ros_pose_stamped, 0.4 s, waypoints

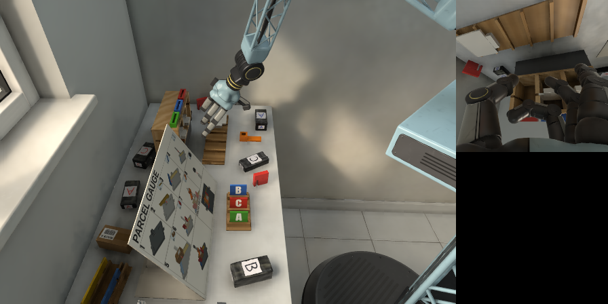R 818 228 148, 46 30 -83, -50 87 3, 52, tips 0 -39 176, 30 91 178, 0 37 179, -30 -25 119. Base. Camera 17 814 840, 57 -48 -67, -65 -76 0
pose: {position: {x: 0.8176, y: 0.2279, z: 0.1477}, orientation: {x: -0.242, y: 0.927, z: 0.088, w: 0.274}}
gripper: {position: 0.0524}
thumb: {thumb_x: 0.0000, thumb_y: -0.0390, thumb_z: 0.1761}
index: {index_x: 0.0303, index_y: 0.0911, index_z: 0.1781}
middle: {middle_x: 0.0000, middle_y: 0.0367, middle_z: 0.1787}
ring: {ring_x: -0.0303, ring_y: -0.0253, ring_z: 0.1193}
base: {forward: 0.0000, left: 0.0000, turn_left: 0.000}

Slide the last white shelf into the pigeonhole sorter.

pose: {position: {x: 0.8260, y: 0.1769, z: 0.1253}, orientation: {x: -0.025, y: 0.973, z: 0.012, w: 0.229}}
gripper: {position: 0.0521}
thumb: {thumb_x: 0.0000, thumb_y: -0.0394, thumb_z: 0.1762}
index: {index_x: 0.0303, index_y: 0.0912, index_z: 0.1779}
middle: {middle_x: 0.0000, middle_y: 0.0364, middle_z: 0.1786}
ring: {ring_x: -0.0303, ring_y: -0.0253, ring_z: 0.1192}
